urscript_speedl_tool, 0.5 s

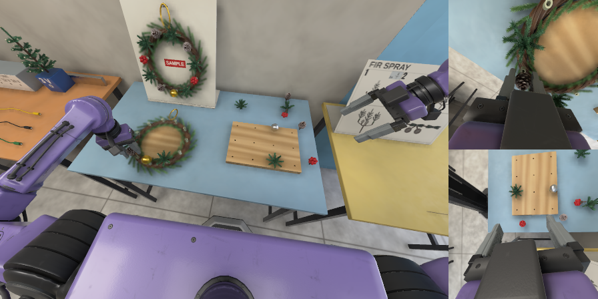R 381 340 293, -57 82 1, 2 0 100, 94. L -358 500 292, 0 100 0, 93 0 38, 33. Base. Camera 574, 0 86 52, 100 0 0

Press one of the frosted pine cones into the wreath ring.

speedl(in_tool([0.000, 0.000, 0.000, 0.00, 0.00, 0.00]), a=5) # right
rq_move(0) # right
speedl(in_tool([0.002, -0.001, 0.011, 0.00, 0.00, 0.00]), a=5) # left
rq_move(187) # left
set_base([0.000, 0.000, 0.000])
